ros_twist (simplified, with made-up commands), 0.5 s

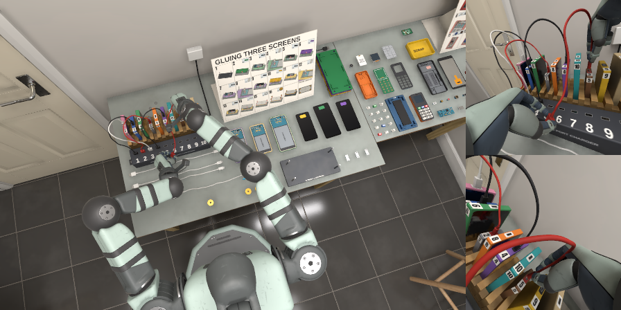R 695 32 166, 5 10 -99, 98 17 7, 0, tips 13 32 104, 14 46 105, 5 37 58, -8 35 51. L 547 103 107, 44 -43 -79, -71 -71 0, 4, tips 12 -27 105, 13 -51 105, 5 -37 52, -8 -36 47. Base. Camera 189 -10 1253, 25 -9 -96, -28 -96 2

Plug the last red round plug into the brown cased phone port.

right_twist: {linear: {x: -0.003, y: -0.002, z: 0.000}, angular: {x: 0.00, y: 0.00, z: 0.00}}
right_gripper: {position: 0.000}
right_thumb: {thumb_x: 0.000, thumb_y: 0.000, thumb_z: 0.000}
right_index: {index_x: 0.000, index_y: 0.000, index_z: 0.000}
right_middle: {middle_x: 0.000, middle_y: 0.000, middle_z: 0.000}
right_ring: {ring_x: 0.000, ring_y: 0.000, ring_z: 0.000}
left_twist: {linear: {x: 0.000, y: 0.000, z: 0.000}, angular: {x: 0.00, y: 0.00, z: 0.00}}
left_gripper: {position: 0.000}
left_thumb: {thumb_x: 0.000, thumb_y: 0.000, thumb_z: 0.000}
left_index: {index_x: 0.000, index_y: 0.000, index_z: 0.000}
left_middle: {middle_x: 0.000, middle_y: 0.000, middle_z: 0.000}
left_ring: {ring_x: 0.000, ring_y: 0.000, ring_z: 0.000}
cmd_vel: {linear: {x: 0.000, y: 0.000}, angular: {z: 0.000}}
